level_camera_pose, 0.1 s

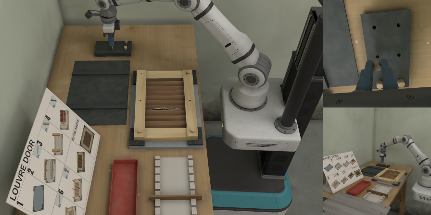R -230 1119 1370, 0 100 0, 0 0 100, 13. Base. Camera 1175, 0 75 66, 100 0 0
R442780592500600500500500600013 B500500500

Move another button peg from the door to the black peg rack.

R443781593500600500500500600000
